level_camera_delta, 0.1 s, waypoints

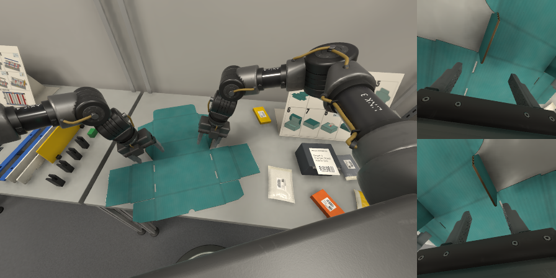R -6 582 433, -27 96 -6, 96 27 -4, 60. L -228 578 372, 26 96 11, 89 -28 36, 89. Head -14 52. Camera 652, 0 79 61, 100 0 0

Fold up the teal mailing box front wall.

R440510460479577494460 L530500410503431498502 E496499
